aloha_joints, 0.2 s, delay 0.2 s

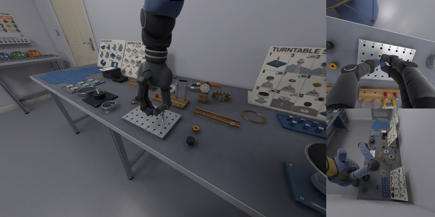R joints 145 27 -102 130 -60 40 140, 478 13 80, 7 10 -99, 47 87 12, 1, tips 0 -13 176, 15 10 178, -15 11 177. Torso joints 280. Base. Head -3 34. Camera 142 -8 314, 83 -4 -56, -5 -100 0
[2.536, 0.467, -1.788, 2.275, -1.048, 0.693, 2.446, 0.01, 0.000, -0.013, 0.176, 0.015, 0.010, 0.178, -0.015, 0.011, 0.177, 0.280, 0.000, 0.000, 0.000, -0.053, 0.594]

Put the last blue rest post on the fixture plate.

[2.501, 0.466, -1.798, 2.304, -1.034, 0.640, 2.465, 0.00, 0.000, -0.009, 0.175, 0.015, 0.005, 0.176, -0.015, 0.008, 0.176, 0.280, 0.000, 0.000, 0.000, -0.053, 0.594]
